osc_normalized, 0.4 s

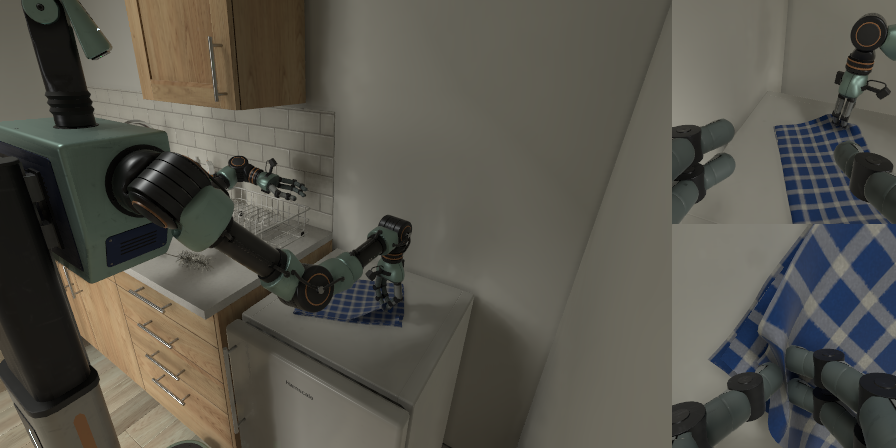R 568 -416 51, 0 0 -100, 35 94 0, 0, tips 0 -9 146, 12 7 147, -12 7 147. L 649 -17 276, 22 -94 -27, -97 -24 3, 61, tips 0 40 146, 12 -38 147, -12 -38 147. Camera -232 -759 683, 76 50 -41, 56 -83 2

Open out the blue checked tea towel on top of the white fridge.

[0.011, 0.036, 0.104, 0.019, 0.012, 0.001, 1.00, 0.000, 0.000, 0.000, 0.000, 0.000, 0.000, 0.000, 0.000, 0.000, 0.000, 0.000, 0.000, 0.000, 0.000, 0.000, 0.04, 0.000, 0.000, 0.000, 0.000, 0.000, 0.000, 0.000, 0.000, 0.000]
